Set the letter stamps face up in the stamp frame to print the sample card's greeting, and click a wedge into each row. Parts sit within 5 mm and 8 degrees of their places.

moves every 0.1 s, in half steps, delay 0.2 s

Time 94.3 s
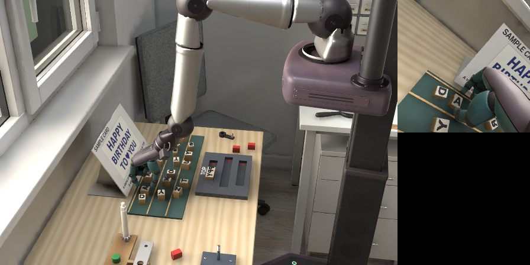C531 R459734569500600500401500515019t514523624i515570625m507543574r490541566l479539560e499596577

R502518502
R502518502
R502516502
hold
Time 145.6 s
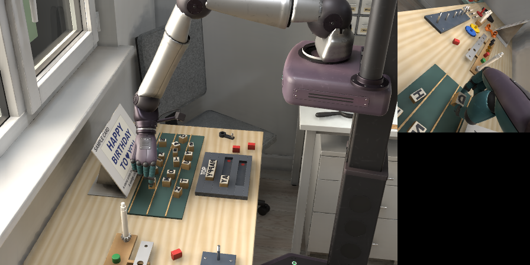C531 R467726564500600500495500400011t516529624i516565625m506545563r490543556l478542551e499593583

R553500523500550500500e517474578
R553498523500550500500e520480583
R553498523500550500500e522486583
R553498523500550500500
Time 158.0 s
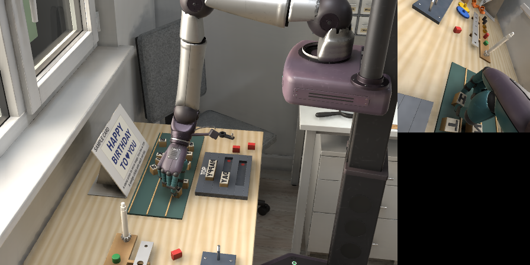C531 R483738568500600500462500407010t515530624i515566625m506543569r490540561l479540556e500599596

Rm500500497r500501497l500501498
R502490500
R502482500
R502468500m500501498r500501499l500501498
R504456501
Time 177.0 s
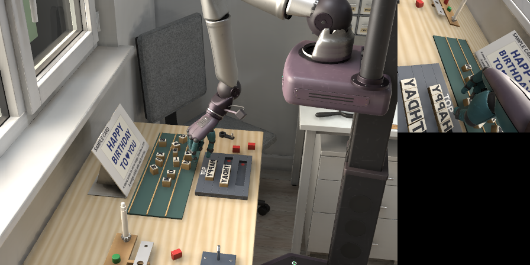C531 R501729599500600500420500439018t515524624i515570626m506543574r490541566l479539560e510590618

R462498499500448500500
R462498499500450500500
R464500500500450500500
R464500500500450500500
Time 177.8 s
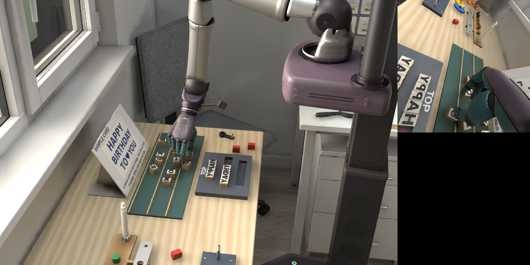C531 R488729599500600500465500406018t515524624i515570626m506543574r490541566l479539560e504592607

R462500499500450500500
R461498501500450500500
R461498501500448500500
R462498499500448500500
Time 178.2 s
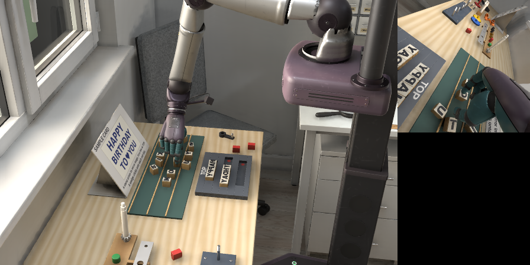C531 R482729599500600500492500400018t515524624i515570626m506543574r490541566l479539560e502597600

R462498499500448500500
R462498497500450500500
R462498499500450500500
R462500499500450500500
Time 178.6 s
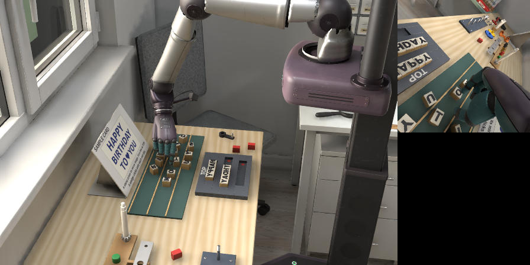C531 R475729599500600500523500403018t515524624i515570626m506543574r490541566l479539560e500602595

R457500501502452500500
R453502502502458500500
R453510500500472500500
R457518501500484500500
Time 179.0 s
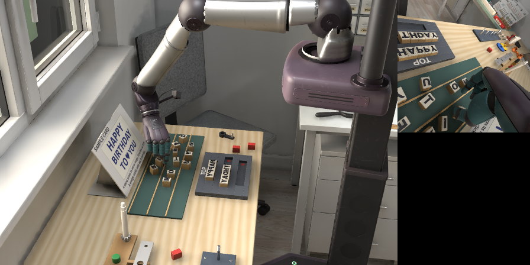C531 R469729599500600500544500410018t515524624i515570626m506543574r490541566l479539560e499610591

R472524499
R486526500
hold
hold
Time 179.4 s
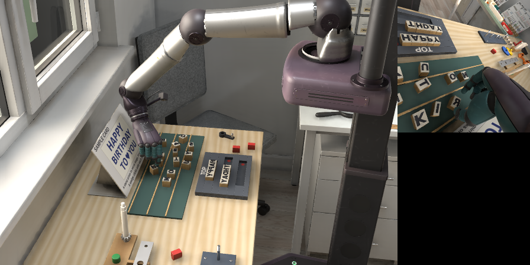C531 R463732599500600500551500414018t515524624i515570626m506543574r490541566l479539560e500619592

R502502500
hold
hold
R502502498
R502506498
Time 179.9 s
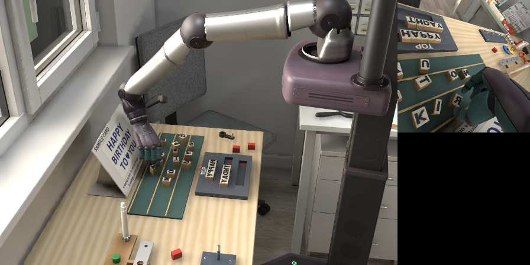C531 R463734599500600500551500414018t515524624i515570626m506543574r490541566l479539560e501620592

R504510499
R504512501
R504512501
R502514500
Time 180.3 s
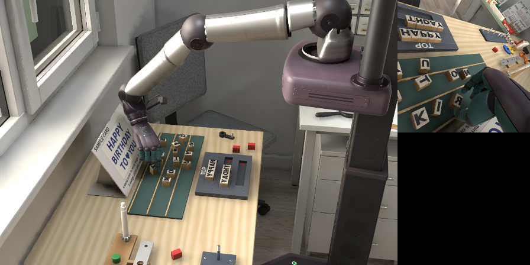C531 R463735598500600500551500414018t515524624i515570626m506543574r490541566l479539560e501622592

R504514501
R504512501
hold
hold
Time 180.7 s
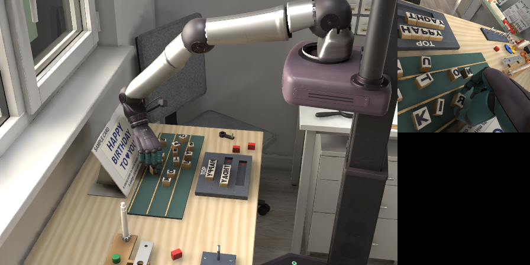C531 R463738598500600500551500414018t515524624i515570626m506543574r490541566l479539560e502624592

hold
R502500500t500505500i500494500
hold
Rt500505500i500493500
Rt500501500i500497500
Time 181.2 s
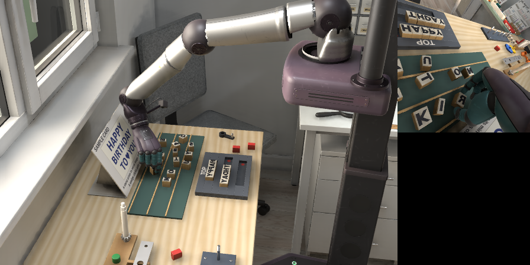C531 R463738598500600500551500414013t515527625i515566626m506543574r490541566l479539560e502625592

Rt501506499i501493498m500500499l500500499
Rt501511497i502488496m500500497r500500497l500500497
Rt502516495i503485495l501500497
Ri502486496m500500497r500500497
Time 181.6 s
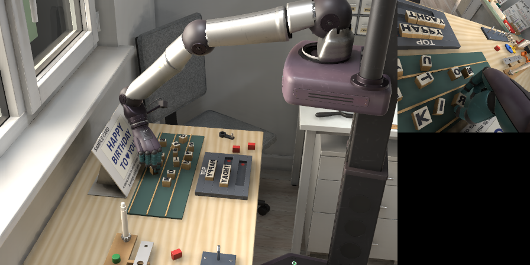C531 R463738598500600500551500414012t515527625i515564626m506543573r490541565l479539559e502625592

Ri502486496m500500497r500500497l501501497
Rt501515496m500500497
Ri502485495m500500497r500500497
Rm500500497r500500497l500500498
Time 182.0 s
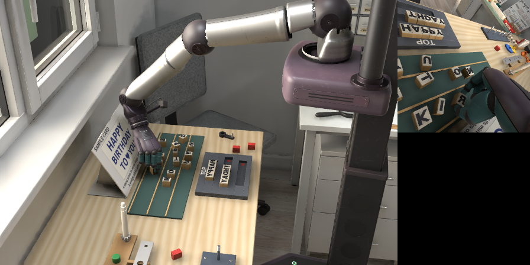C531 R463738598500600500551500414010t515529624i515564626m507544569r490540561l479540555e502625592

hold
Rm500500497r500501497l500500498
R504490501
R504482501
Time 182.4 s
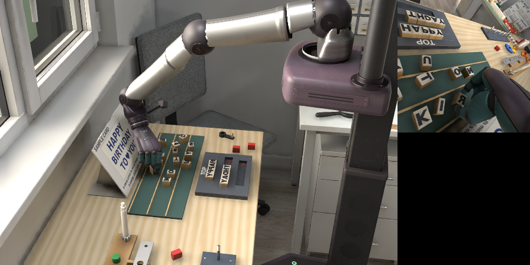C531 R463738598500600500551500414011t515528624i515564625m507544566r490541559l479540553e502625592

R504466503m500501498r500501498l500501499e494462501
R504452503
R516442503
R528438501500502500500
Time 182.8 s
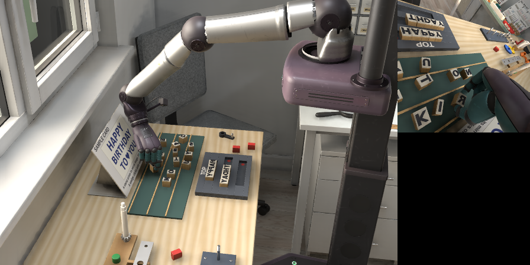C531 R463734599500600500551500414011t515528624i515564625m507544564r490542556l478541552e501620592

R542452503500512500500
R550468505500524500500
R549484509500536500500
R545492508500542498500
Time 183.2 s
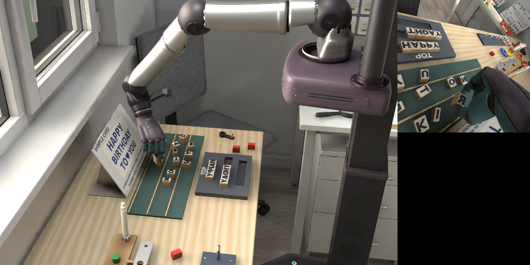C531 R468727599500600500546500411011t515528624i515564625m507545563r490542556l478541551e499607591

R541496507500546498500
R540498505500548500500
R538498505500550500500e510464538
R540498505500550500500e512464539
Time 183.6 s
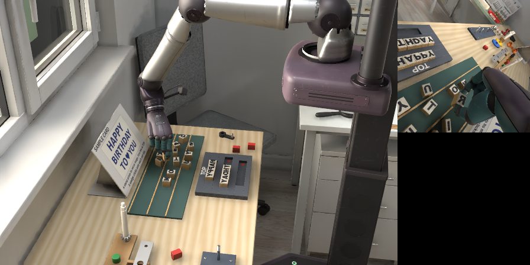C531 R475726600500600500524500403011t515528624i515564625m507545563r490542556l478541551e500601594

R538496505500550500500
R540496505500550500500
R538496505500550500500
R540500503500550500500
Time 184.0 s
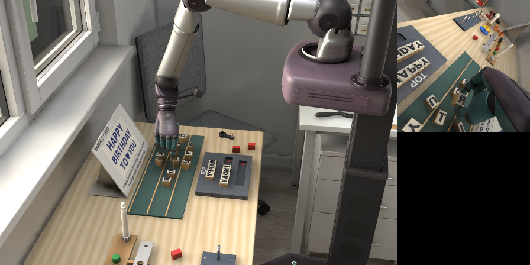C531 R480726601500600500497500400011t515528624i515564625m507545563r490542556l478541551e502595600

R538500503500550500500
R540500503500550500500
R538500503500550502500
R538500503500548502500
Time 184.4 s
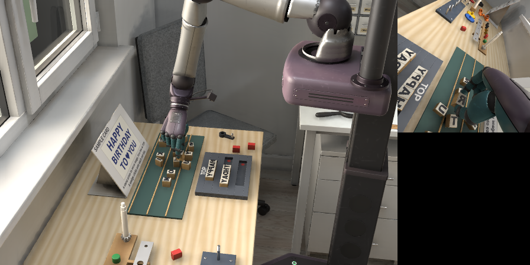C531 R487726601501600500466500406011t515528624i515564625m507545563r490542556l478541551e504590606

R540500503500548500500
R538498503500548500500
R538498505500550500500
R540498503500550500500
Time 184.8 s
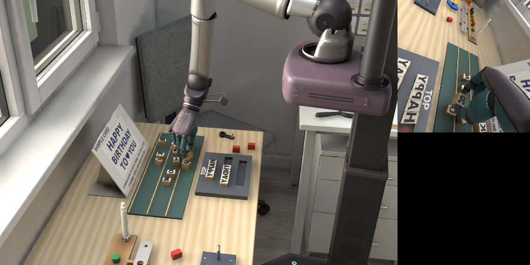C531 R492726601500600500443500418011t515528624i515564625m507545563r490542556l478541551e507588613

R540498505500550500500
R540498503500550500500
R538500505500550500500
R538500505500550500500
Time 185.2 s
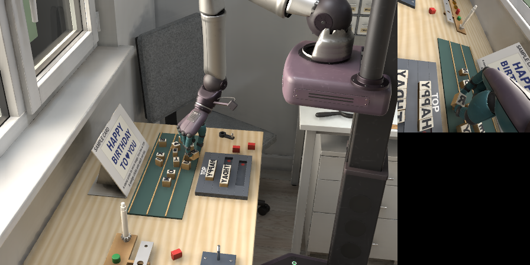C531 R497726602500600500425500434011t515528624i515564625m507545563r490542556l478541551e511587619

R540500505500550500500
R540500503500548500500
R540500505502548500500
R538500505502548500500
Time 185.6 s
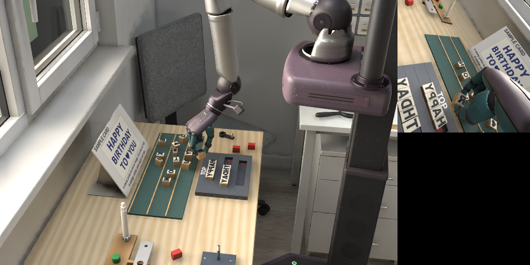C531 R503726603500600499410500456011t515528624i515564625m507545563r490542556l478541551e512588622

R540498505502550500500
R540498505500550500500
R540498505500550500500
R540500505500550500500
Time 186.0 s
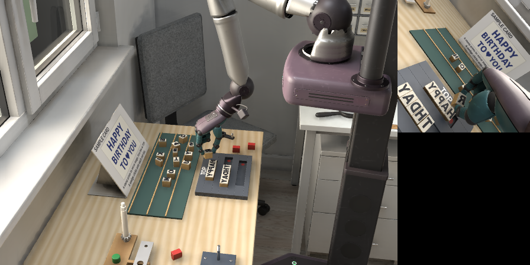C531 R509726603500600500402500482011t515528624i515564625m507545563r490542556l478541551e513590624

R544500506502546500500
R552502505502542500500
R560510504500530500500
R564522505
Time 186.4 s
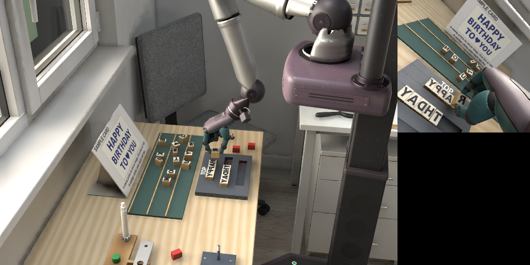C531 R515726604500600500400500507011t515528624i515564625m507545563r490542556l478541551e513595626

R550536503
R532546502
R514544500
R506536501
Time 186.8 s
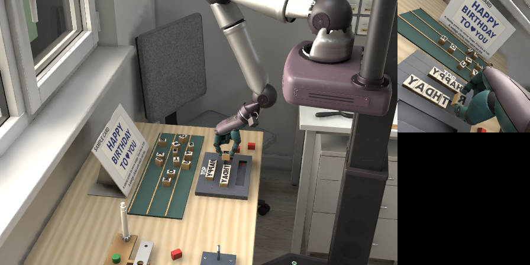C531 R523730605500600500401500515011t515528624i515564625m507545563r490542556l478541551e515603629

hold
R502510500
hold
hold
